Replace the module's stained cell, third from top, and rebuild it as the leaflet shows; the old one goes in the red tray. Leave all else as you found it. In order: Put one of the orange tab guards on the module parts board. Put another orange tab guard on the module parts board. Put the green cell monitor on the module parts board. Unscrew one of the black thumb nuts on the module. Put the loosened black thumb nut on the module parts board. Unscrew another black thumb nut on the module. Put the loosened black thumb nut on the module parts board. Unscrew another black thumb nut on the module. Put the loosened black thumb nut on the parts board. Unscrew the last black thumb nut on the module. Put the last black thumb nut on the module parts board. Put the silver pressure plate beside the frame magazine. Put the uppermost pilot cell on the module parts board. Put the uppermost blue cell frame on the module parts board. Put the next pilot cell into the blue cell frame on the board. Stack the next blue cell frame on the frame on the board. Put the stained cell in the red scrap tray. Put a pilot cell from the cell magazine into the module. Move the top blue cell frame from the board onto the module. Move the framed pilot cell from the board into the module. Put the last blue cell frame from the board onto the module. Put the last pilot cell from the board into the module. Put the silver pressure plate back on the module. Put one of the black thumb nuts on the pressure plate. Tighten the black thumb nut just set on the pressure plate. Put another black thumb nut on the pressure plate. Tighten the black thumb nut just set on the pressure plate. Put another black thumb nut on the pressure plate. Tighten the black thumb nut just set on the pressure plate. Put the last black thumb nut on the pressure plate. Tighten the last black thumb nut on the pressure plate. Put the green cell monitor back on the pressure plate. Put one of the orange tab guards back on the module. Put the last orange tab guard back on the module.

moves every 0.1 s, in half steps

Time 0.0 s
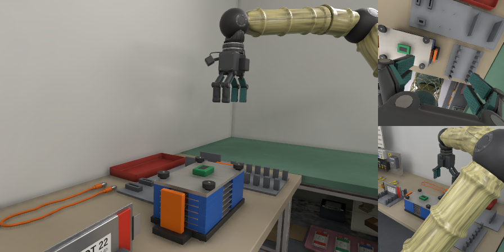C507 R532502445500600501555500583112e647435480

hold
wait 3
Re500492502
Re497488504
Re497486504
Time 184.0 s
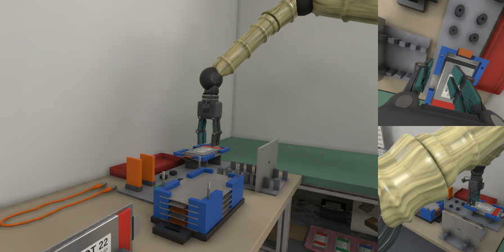C507 R519540489499600500415500553045e607402509

R515480395e475464460
R515480395e476466458
R516482393e474468456
R515482395500498498500e473470454
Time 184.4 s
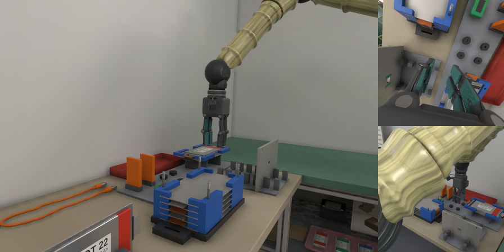C507 R523535463499600500415499552040e601394499

R517484397e472470449
R517486397e470472447
R515490397e468476445
R515496397e465480440
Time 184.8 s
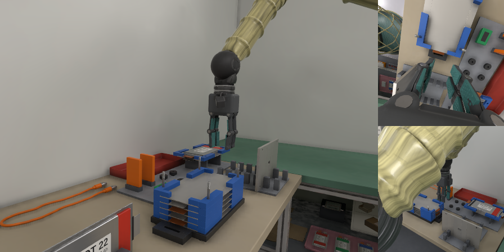C507 R526532440500600500414500552040e594387487

R516504401498498500500e465486440
R513510409e465492442
R512514421e466498446
R508514438e472500456
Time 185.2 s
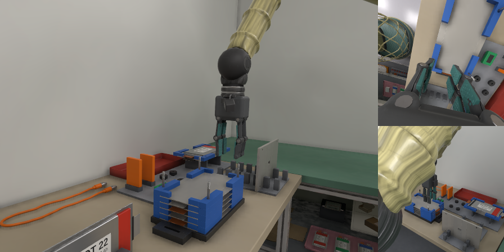C507 R529534422500600500414500551040e586385473

R507512455e480502467
R506508471e488502479
R504502482e494502489
Re498500498
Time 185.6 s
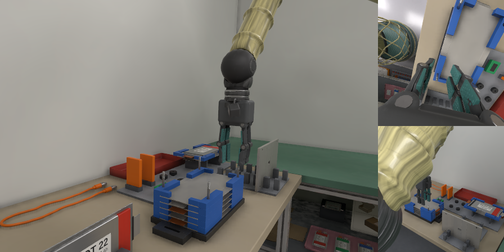C507 R531536413500600500414500551040e583385467

R500500498
hold
hold
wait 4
R500500502
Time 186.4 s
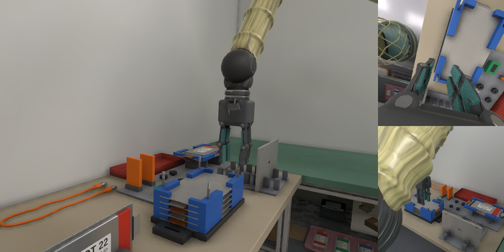C507 R531536412500600499414500551040e583385468

hold
hold
hold
R500508498
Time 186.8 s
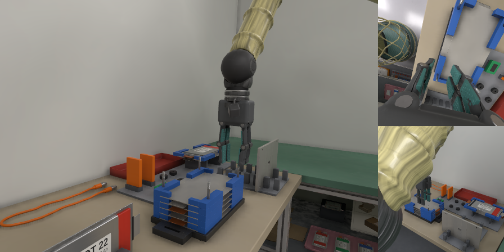C507 R531537413500600499414500551040e583385468

R500518498502500500500
R500536500
R498548500e476530487
R500548500e477532491
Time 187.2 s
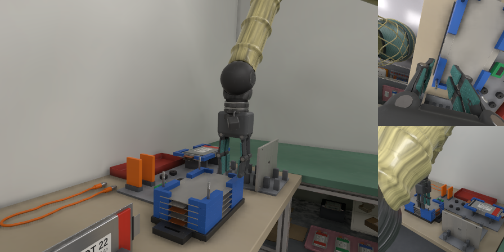C507 R530545413500600500414500551040e579390465

R500540500e482524490
R502528500
R500516498
R500506500
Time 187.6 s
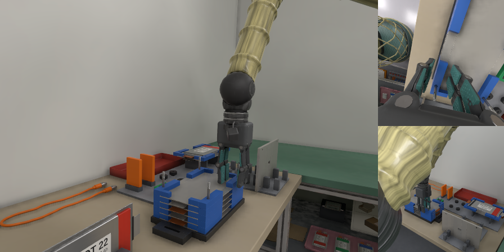C507 R530550413500600500414500551040e576394463

hold
hold
R500500500500500500460
R500500498
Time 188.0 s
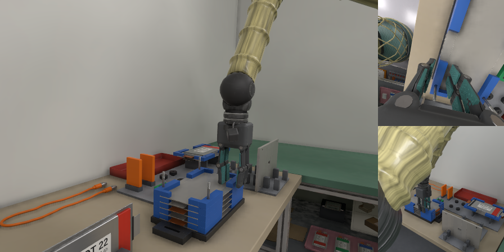C507 R530551413500600500414500551028e576394463

hold
hold
hold
hold
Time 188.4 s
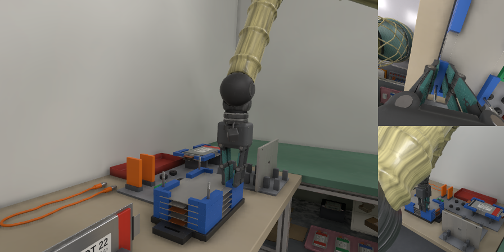C507 R530551413500600500414500551018e576394463

R500488500
R500474500
R498456500
R498442500e528464514
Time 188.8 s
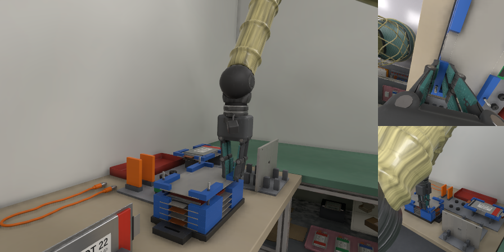C507 R531544413501600500414501551018e578391465

R498436500e531460517
R500438502e532462515
R498448508e529472520
R500464518
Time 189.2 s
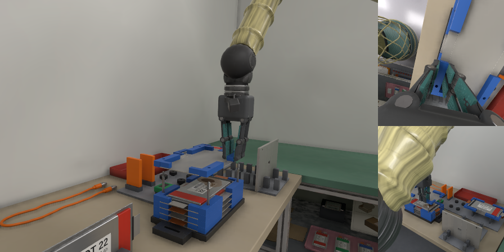C507 R530532414500600501414500551018e585384469

R501482537
R501494555
R502498578e533504556
R503498597500502502500e541508568
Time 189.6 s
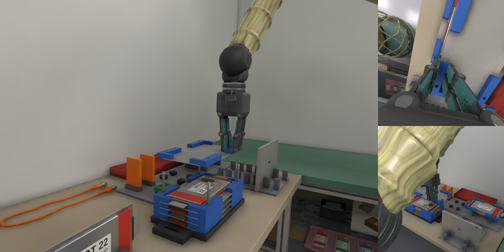C507 R531531428501600500414500551018e590384478

R503498607e547510571
R503498607e548510567
R503498607502502502500e548512565
R503498607e548514563
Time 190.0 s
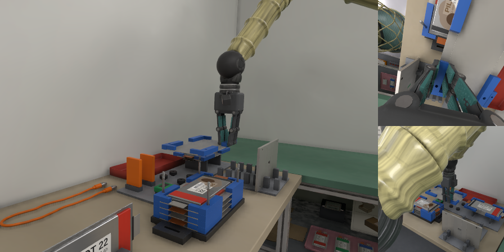C507 R531531449500600500415500552018e601387494

R502498609e549516559
R503500607e550518557
R503502607e546522552
R502506602502502502500e543524548
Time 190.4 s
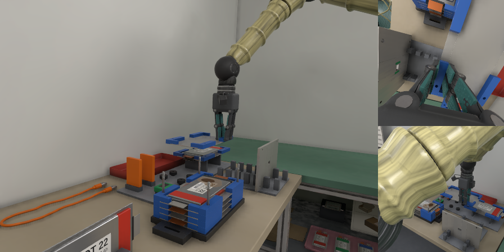C507 R531532473500600500415500552018e612391507

R501510594
R503514584
R502518568
R500520549
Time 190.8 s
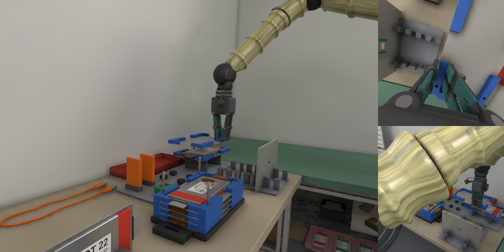C507 R532536494500600500415500553018e618397515

R500516531
R501508516
R501502506
hold
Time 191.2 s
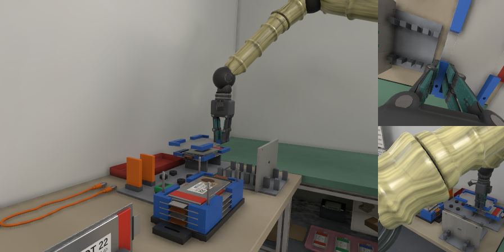C507 R532538497500600501415500553018e618399516

hold
hold
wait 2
R502498509
R504502521e515514517
